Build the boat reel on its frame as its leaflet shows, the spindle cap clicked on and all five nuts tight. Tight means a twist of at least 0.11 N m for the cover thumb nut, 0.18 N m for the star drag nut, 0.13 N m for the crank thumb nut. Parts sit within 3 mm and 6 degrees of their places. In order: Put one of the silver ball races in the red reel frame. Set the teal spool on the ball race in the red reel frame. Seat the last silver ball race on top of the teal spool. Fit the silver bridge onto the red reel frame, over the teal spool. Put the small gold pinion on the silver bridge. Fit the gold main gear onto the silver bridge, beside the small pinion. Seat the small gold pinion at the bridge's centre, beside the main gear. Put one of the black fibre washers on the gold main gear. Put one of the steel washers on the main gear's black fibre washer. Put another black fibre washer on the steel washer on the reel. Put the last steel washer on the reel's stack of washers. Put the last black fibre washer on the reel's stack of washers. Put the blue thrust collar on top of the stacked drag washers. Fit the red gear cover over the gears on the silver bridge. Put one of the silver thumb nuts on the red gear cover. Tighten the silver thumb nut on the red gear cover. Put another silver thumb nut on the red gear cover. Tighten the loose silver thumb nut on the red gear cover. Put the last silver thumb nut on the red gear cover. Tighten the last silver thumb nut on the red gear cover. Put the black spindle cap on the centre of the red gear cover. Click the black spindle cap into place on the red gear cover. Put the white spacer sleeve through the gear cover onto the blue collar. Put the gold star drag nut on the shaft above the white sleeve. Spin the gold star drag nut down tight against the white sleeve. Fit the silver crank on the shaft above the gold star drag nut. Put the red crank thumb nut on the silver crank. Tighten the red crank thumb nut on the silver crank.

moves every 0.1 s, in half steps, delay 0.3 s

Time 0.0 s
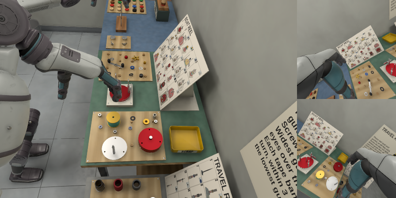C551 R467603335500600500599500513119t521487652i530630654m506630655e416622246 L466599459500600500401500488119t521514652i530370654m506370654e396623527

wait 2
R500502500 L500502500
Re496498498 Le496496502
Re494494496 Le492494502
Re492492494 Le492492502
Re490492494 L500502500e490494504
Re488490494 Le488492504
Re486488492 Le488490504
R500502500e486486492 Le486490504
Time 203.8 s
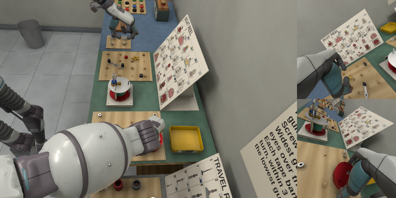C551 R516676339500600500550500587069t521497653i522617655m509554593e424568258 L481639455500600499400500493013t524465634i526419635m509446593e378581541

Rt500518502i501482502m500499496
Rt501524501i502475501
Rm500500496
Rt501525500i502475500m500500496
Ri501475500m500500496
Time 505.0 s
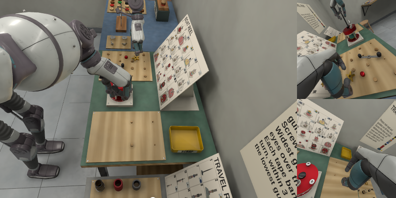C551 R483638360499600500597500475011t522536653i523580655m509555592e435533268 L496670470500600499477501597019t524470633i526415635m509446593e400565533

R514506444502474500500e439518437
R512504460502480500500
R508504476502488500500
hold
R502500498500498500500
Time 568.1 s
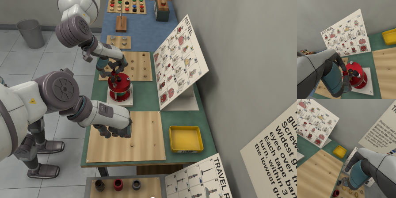C551 R484635321500600500600500506011t522536653i523580655m509555592e396536231 L474646397500600499417500444006t524461633i526423635m509446593e430572495

Lt502486493i503514492
L500500498500504500500t501490496i502510495m500500496
L502498498500536500500t501494498i501507498m500500496
L504498500500572500500t501493498i501508497m500500496e477458562
L504498500498590500500t502491497i501509496m500500496
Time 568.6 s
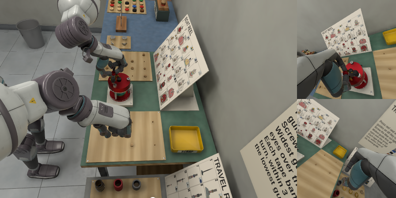C551 R484635321500600500600500506011t522536653i523580655m509555592e396536231 L473646398500600500417500444002t524458632i527426634m509446590e430572494

L504500500498594500500i501510495m500500496e461448578
L504498498498596500500t502489496i502511495m500500496
L504498498496596502500m500500496e467444560
L502498496496592502500m500499497
L502498496496586502500t503491497i502509497e492430520
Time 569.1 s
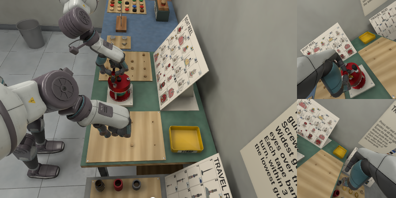C551 R484635321500600500600500506011t522536653i523580655m509555592e396536231 L474646398500600501400500501002t523459632i527426634m509446584e425563508

L504498496496562500500t502496498i501504498m500499500
L502498498496528500500t501500500i499500500m500501502
Lt500500499
Li500499500m500501501
Lt500500499i500499499
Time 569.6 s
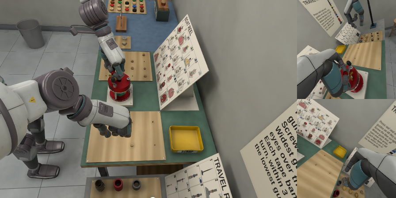C551 R484635321500600500600500506011t522536653i523580655m509555592e396536231 L475646397501600501429500570003t523459633i527427635m509445580e421547516

Lt500501500i500498500
Lt500503500i499496500
hold
Li500498500
Lt501500500i500499500m500500504
Lm500500507
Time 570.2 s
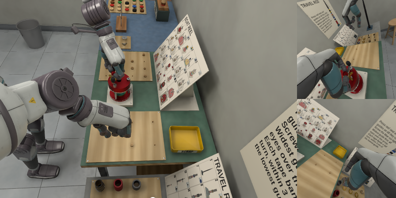C551 R484635321500600500600500506011t522536653i523580655m509555592e396536231 L475646397500600500431500572006t523462633i527424635m509446581e420547516

Li500499500m500500508
Lm500499507
hold
Lm500499503
L500500500500480500500
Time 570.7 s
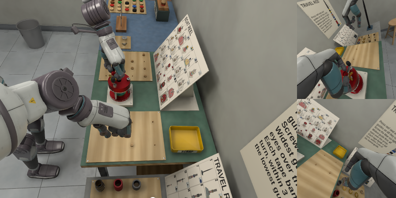C551 R484635321500600500600500506011t522536653i523580655m509555592e396536231 L475646397500600500431500572009t523463633i526421635m509446588e420547516

L498500502502446500500e496548500
L498502504502422500500
L500498502500412498500e516562470
L498500500500406498500
L496500498502404498500e537552434
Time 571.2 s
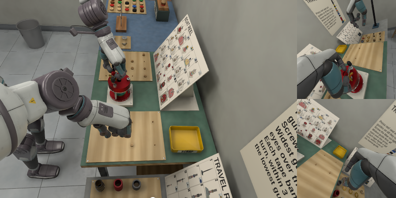C551 R484635321500600500600500506011t522536653i523580655m509555592e396536231 L474646397499600500419499559010t524463633i526420635m509445592e420552516

L498500498504404500500
L498498498504404500500e541546412
L496502498506420500500t501498500i500502500
L498500498506456498500t500496501i500505501
L498500498504486500500
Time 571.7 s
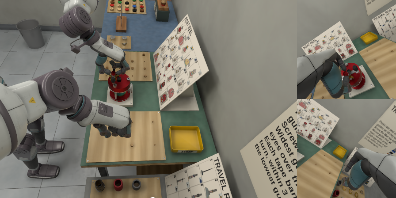C551 R484635321500600500600500506011t522536653i523580655m509555592e396536231 L474645398499600498402499479010t524463633i526420635m509445592e426567505

Lt500500501i500504500
Lt501498498i501503497
Lt502490495i502510494m500500497
Lt502483491i503515491m500501496
L500500500
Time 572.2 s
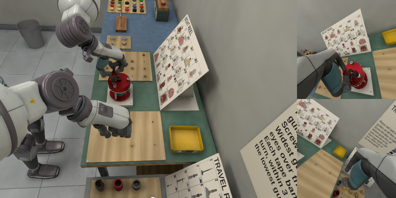C551 R484635321500600500600500506011t522536653i523580655m509555592e396536231 L474645398500600499417500445006t524461634i526424636m509445592e430573495

L500498500500514500500t502484493i503515493m500500496
L502498500500550500500t502485494i503514494m500500496e486468542
L504500500500580500500t502489496i502510496m500500496
L504500500498594500500m500500496e465448578
L504500500498596500500t502490496m500500496
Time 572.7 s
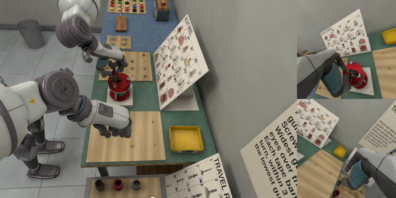C551 R484635321500600500600500506011t522536653i523580655m509555592e396536231 L474646398500600500415500448002t524459632i527426634m509446588e430572495

L504500498498596500500t502491496i501508496m500500496e463448566
L504500498496594502500t502492497i501507497m500500497
L504500498496588502500t502493497i501506497m500499497e484436534
L504500498496578502500t501495498i500504498m500499499
L504498498496548500500t500498499i500502499m500500501
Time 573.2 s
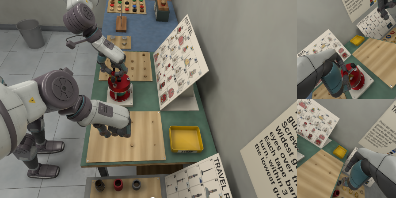C551 R484635321500600500600500506011t522536653i523580655m509555592e396536231 L474646398500600502403500526002t524459633i527426635m509446582e422559512

L504498498498518500500t499500500i501500500
Lt499500500i500499500
L502500500498500502500i500499500
Lt500500499i499498500
Lt500502499i499497500
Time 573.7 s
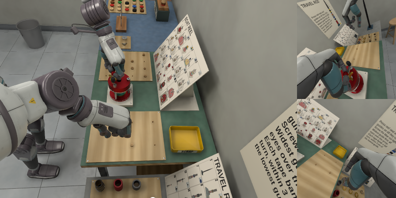C551 R484635321500600500600500506011t522536653i523580655m509555592e396537231 L475646397501600501431500572005t524461633i527426635m509445580e421547516

Lt500503499i500497500
hold
hold
L498500500500494500500t500500501i499498500m500501504
L498502500502468500500t500499501m500500507
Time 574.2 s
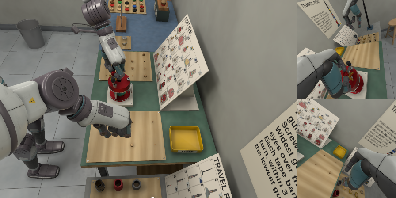C551 R484635321500600500600500506011t522536653i523580655m509555592e396537231 L475646397500600500431500572009t523463632i526423635m509445581e421547517

L496502502502436502500t501499501m500500508e496556496
L498500502500416500500m500500507
L498498502500408498500m500500505e518558464
L496502500502406498500
L498500498504404498500m499499502e541548428
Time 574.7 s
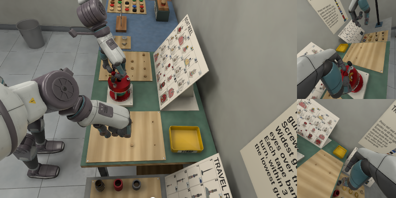C551 R484635321500600500600500506011t522536653i523580655m509555592e396537231 L475646397499600500416499554010t523464633i526421635m509446587e420554516

L498500498504404498500
L496500498504406500500e539548412
L494502498504432500500t500496500i501504500
Lt500495500i501505500
L498500500504492500500
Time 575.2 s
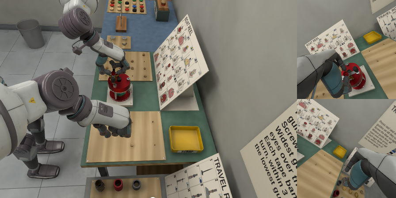C551 R484635321500600500600500506011t522536653i523580655m509555592e396536231 L474645398500600498404499472010t524464633i526420635m508446592e427568503

Lt500501500i500501500
L500500500502500500500t501493496i501507496m501500498
Lt502485492i503514492m501501496
Lt502481490i503517490
L500498500500502500500t502484492i503515492m500500496
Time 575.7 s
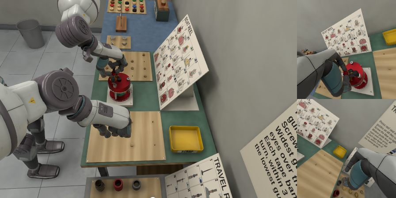C551 R484635321500600500600500506011t522536653i523580655m509555592e396536231 L473645398500600499417500444006t524461634i527424636m508445593e430573495

L502498500500528500500t502483493i502516492m500500496
L504498500500564500500t503484493i503515493m500500496e480460556
L504500500498588500500t503485493i502514493m500500496
L504500500498596500500t503487494i502513494m500500496e461448580
L504500500498596502500t503489495i502511495m500500496
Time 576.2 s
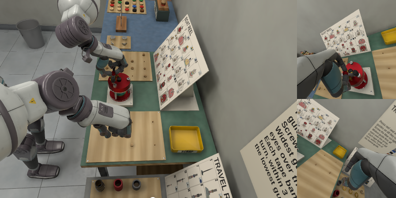C551 R484635321500600500600500506011t522536653i523580655m509555592e396536231 L474646398500600500413500451002t523459632i527426634m509446587e429572496

L504500498498596502500t503490496i502509496m500500496e467446562
L504500498496592502500t502491496i501508496m500499497
L502500498496588500500t502492497i501507497e490434526
L504498498496570500500t501495498i501504498
L504498498496536500500t500499500i500501500m500501501
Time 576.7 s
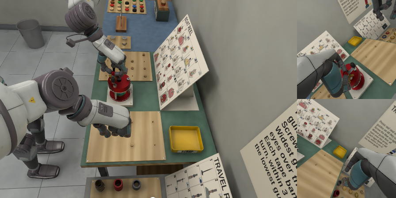C551 R484635321500600500600500506011t522536653i523580655m509555592e396536231 L474646398500600502405499532003t523459632i527427635m509446581e421558513

Lt500501500i500499500
hold
Lt500500499i500499500
Li500499500
Lt500502499i500497500
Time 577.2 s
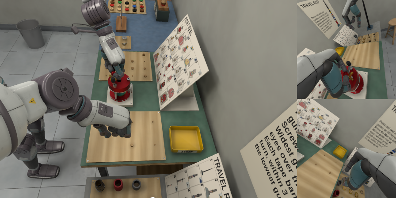C551 R484635321500600500600500506011t522536653i523580655m509555592e396537231 L475646397501600500431500572005t523461633i527426635m509446580e421547517

Lt500502500
Lt500502500
Li500499500
Li500499500m500500502
Lt500499500i499498500m500500507
Lm500500508
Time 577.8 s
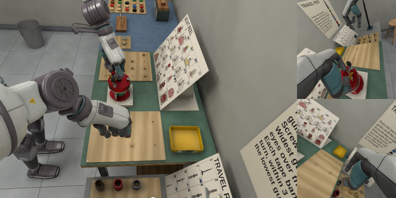C551 R484635321500600500600500506011t522536653i523580655m509555592e396537231 L475646397500600500431500572010t523464632i527422635m509446580e421547517

Lm500500508
Lt501500500m500500506
L498502500502486502500
L498502502502454502500
L496502502502426500500e498562492
L498500502500412498500
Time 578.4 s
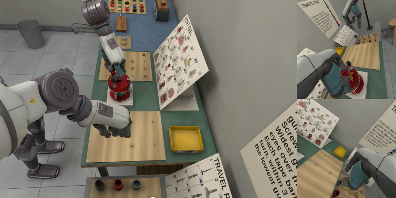C551 R484635321500600500600500506011t522536653i523580655m509555592e396537231 L475646397500600500431500572010t523464633i526421635m509446590e421547517

L498496500500406498500m499499501e524556454
L496502500502404498500
L496500498504404498500e541548424
L496500496504404500500
L496500498504414500500t500498501i500502501e537544418
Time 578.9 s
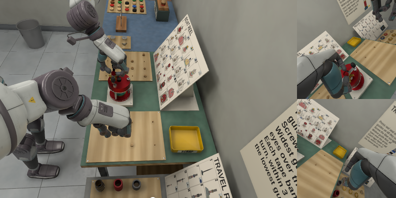C551 R484635321500600500600500506011t522536653i523580655m509555592e396536231 L474646398498600499401499517010t524464633i526420635m509446592e422561512

L496504498506448500500t500496501i501505501
Li501505500
Lt500496500
Lt500501499
L498500500500500500500t501493496i501509496m501500498
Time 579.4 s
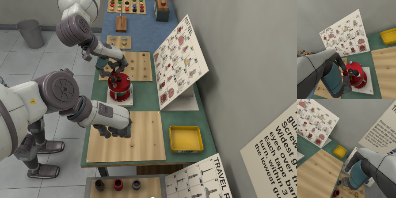C551 R484635321500600500600500506011t522536653i523580655m509555592e396537231 L473646398499600499416499446008t524462633i526422636m508446593e430573496

Lt502486493i503515492m501501496
Lt502482492i503518490
L500498500500508500500t502485493i503515491m500500496
L502498500500542500500t502486494i503515493m500500496
L502498500500576500500t502487495i503514494m500500496e475456564
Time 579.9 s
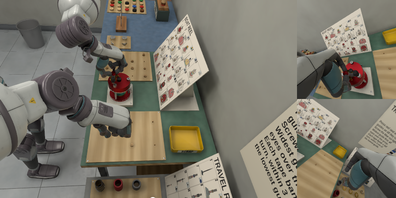C551 R484635321500600500600500506011t522536653i523580655m509555592e396537231 L474646398500600500417500444003t525460632i527426635m509446591e430573495

L502498500498592500500t503489496i502512495m500500496
L504498500498596500500t503490496i501510495m500500496e461448576
L502498498498596500500t503493497i500508496m500500496
L502498498496594500500t502495498i500506497m500500496e468444556
L502500498496590502500t502496498i500505497m500499497
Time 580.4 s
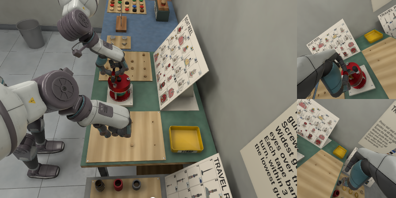C551 R484635321500600500600500506011t522536653i523580655m509555592e396536231 L474646398499600501401500487002t523459632i528427635m509446585e426566505

L502498498496584502500t502497499i501504498
L502498498496556502500t500498499i500502499m500500501e500448506
L502498498496524500500t499499500i500501500m500501502
Lt499500500i500499500
L500500500
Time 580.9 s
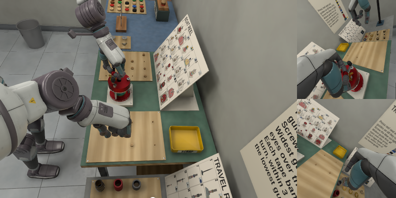C551 R484635321500600500600500506011t522536653i523580655m509555592e396537231 L475646397500600502424499565004t524460633i527426635m509445579e420551516

Lt500500499i500499500
Lt500502500i500498500
Lt501504500i500496500
Lt501504500
hold
L500500500500498500500t500499500i499498500m500500505
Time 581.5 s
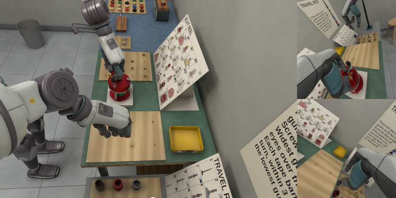C551 R484635321500600500600500506011t522536653i523580655m509555592e396536231 L475646397500600500431500572006t523462633i527425636m509446581e420548516

L498502502500472502500m500500508
L498502502500440502500t500498500m500500508e496554498
L496500502500420500500m500499506
L498498500502410498500m500499504e518560466
L498500500502404498500
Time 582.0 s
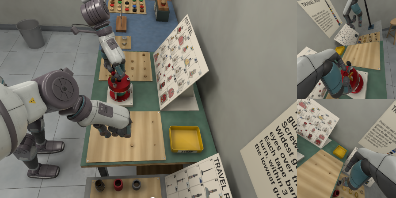C551 R484635321500600500600500506011t522536653i523580655m509555592e396536231 L475646397499600500426499567011t524464633i526420636m509446585e420550517

L498500498502404498500e537550430
L496502498504404498500
L496500498506404500500e541548412
L494502498504426500500i500502499m500500501
L498498498504462498500t501496500i501506499
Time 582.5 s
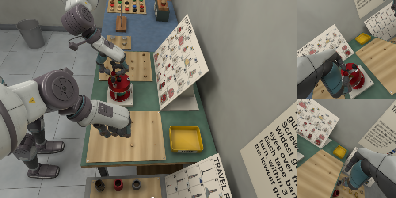C551 R484635321500600500600500506011t522536653i523580655m509555592e396536231 L474646398499600498400499493011t524464633i526420636m509445592e424565508

Li501505500
Li500504500
Lt500502500i499500500
Lt500495497i501507496m500500498
Lt501487494i503514493m500501496
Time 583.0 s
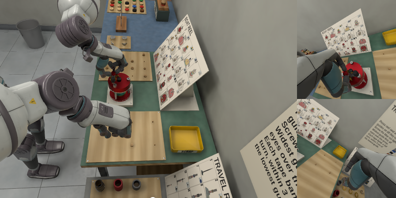C551 R484635321500600500600500506011t522536653i523580655m509555592e396536231 L473646398500600499417500444006t524461633i527424635m509445593e429574495

Lt502481491i504519490
L500500500500506500500t502483492i503517491m500500496
L502500498500538500500t503483493i502517491m500500496e492474532
L502500498500574500500t504485494i500515492m500500496
L502500500500592500500t504486495i503514493m500500496e467448578
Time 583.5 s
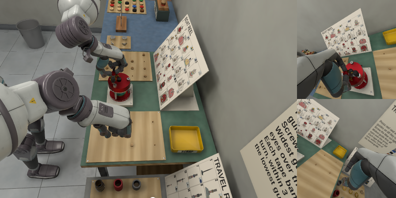C551 R484635321500600500600500506011t522536653i523580655m509555592e396536231 L474646398500600500417500444002t524459632i528426635m509446590e430574495

L504500500498596502500t504489495i501513493m500500496
L504500500498596502500t504490496i502511495m500500496e461448570
L502500498496596500500t503492497i501509496m500500496
L502500498496592500500t503493497i501508496m500499497e478442540
L502502496496584500500t502494498i501507497
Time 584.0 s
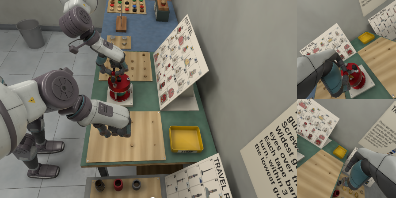C551 R484635322500600500600500506011t522536653i523580655m509555592e396536231 L474646398499600501400499503002t523459632i527426635m509446584e424563508

L502500498498558500500t501497499i501503499m500500501
L502500498498526500500t499500500i500500501
L500500498498506502500i500499500
L500500500t500500499
Lt501500500i500499499
